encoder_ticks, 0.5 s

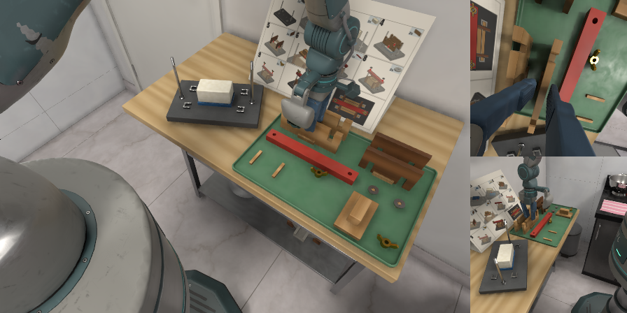R joints 23 59 92 0 28 -100, 570 -226 870, 0 0 -100, -98 22 0, 24. Torso joints 334. Camera 47 -293 1412, 53 29 -80, 43 -90 -5
2307,2724,3098,2050,2368,908,24,334

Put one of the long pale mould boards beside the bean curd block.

2305,2725,3100,2049,2363,911,24,334
